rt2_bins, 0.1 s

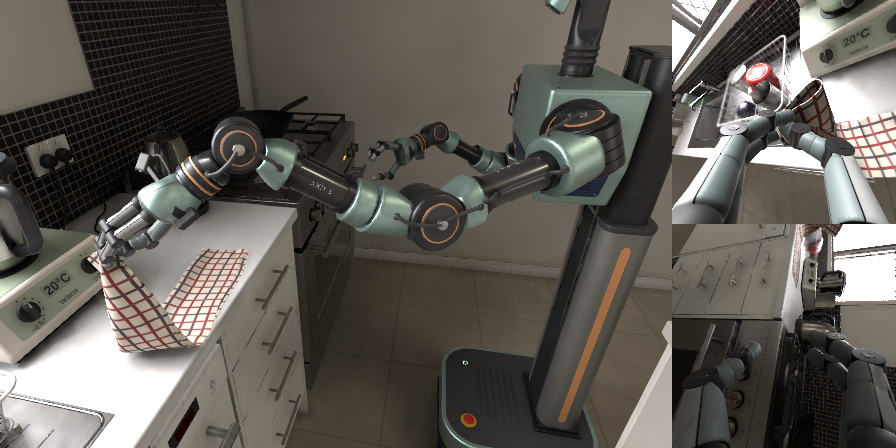R 498 -141 980, 71 66 -26, 19 18 96, 52, tips 0 -35 146, 12 34 147, -12 34 147. L 762 617 1126, 70 44 -56, 0 -78 -62, 0, tips 0 2 141, 12 3 141, -12 -7 145. Camera 345 1008 1432, 20 -85 -49, -97 -22 -2

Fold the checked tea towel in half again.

0 128 128 128 128 128 128 149 128 128 128 128 128 128 128 128 128 128 135 123 131 127 127 255 128 128 128 128 128 128 128 128 128
